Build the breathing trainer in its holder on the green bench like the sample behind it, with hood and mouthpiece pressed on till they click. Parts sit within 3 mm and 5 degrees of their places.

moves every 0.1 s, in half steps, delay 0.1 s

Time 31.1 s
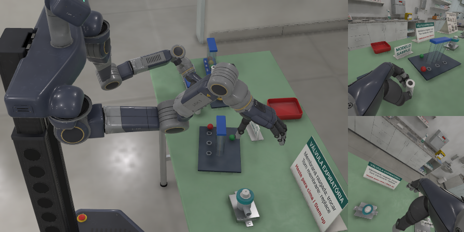C542 R555749504500600500600500498096t515488623i521606624m504606625r487607622l472604602e493756532 L520840644492578437403508521014t515471624i524440625m506443626r490457556l478459551e426814659

L498502499t501493499i499504499m500504498
Lt500498500i500501500m500501500
Lt500501500i500499500m500499500
Lt500502500i500498500m500498500
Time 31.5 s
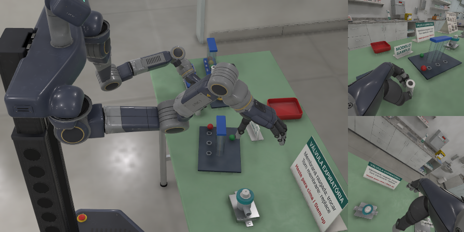C542 R555749504500600500600500498096t515488623i521606624m504606625r487607622l472604602e493756532 L520841644493578437403508521016t514472624i524439625m506443626r490457556l478459551e426814659

Lt500503500i500497500m500496500
Lt500504500i500496500m500495500
Lt500511500i500488500m500484500r500502504l500500503
Lt501510500i500487500m500484499r500501503l500501503
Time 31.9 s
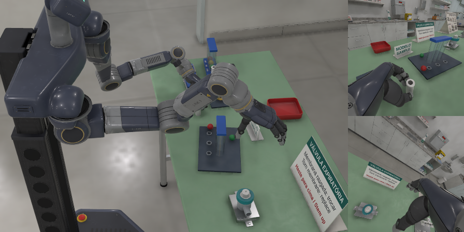C542 R555749504500600500600500498096t515488623i521606624m504606625r487607622l472604602e493756532 L520841644493578437403508521024t514476624i524435625m506437626r490457556l478459551e426814659

Lt501506500r500502507l501502506
Ll500501503
Lr500500504l500500503
Lr500500502l500500502
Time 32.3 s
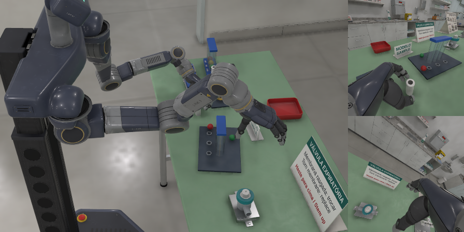C542 R555749504500600500600500498096t515488623i521606624m504606625r487607622l472604602e493756532 L520841644493578437403508521045t515484624i524423625m506423625r490460563l479460556e426814659

Lr500500502
hold
Ll500500501
Lr500500501
hold
L498498499502500501500
L497498498507500500500l501501501
L498496496514502497500
